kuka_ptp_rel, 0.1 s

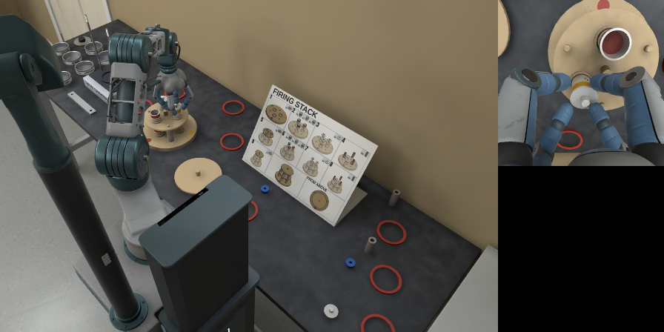R joints 19 34 38 85 0 57 -8, 485 -414 903, 0 0 -100, 70 -71 0, 40, tips 0 -31 157, 29 0 157, 0 28 157, -29 0 157. Torso joints 594. Base. Camera -548 265 1907, 47 -48 -74, -72 -70 0

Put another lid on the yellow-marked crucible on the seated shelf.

PTP_REL {A1 0.00, A2 0.02, A3 -0.04, A4 0.05, A5 -0.01, A6 -0.02, A7 -0.01}
GRIP(50.4)
SET_thumb({thumb_x 0.0, thumb_y 1.0, thumb_z 0.1})
